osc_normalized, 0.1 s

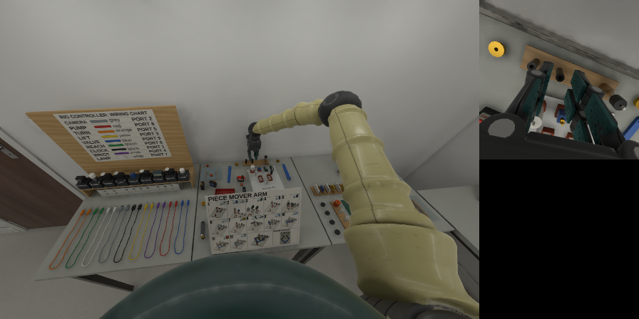R 919 -169 79, 7 0 -100, 11 -99 1, 29. Base. Head -5 45. Camera 132 -8 845, 70 -6 -71, -9 -100 0

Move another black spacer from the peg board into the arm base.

[-0.001, 0.003, -0.042, -0.004, -0.012, 0.001, 0.55, 0.000, 0.000, 0.000, 0.000, 0.000]
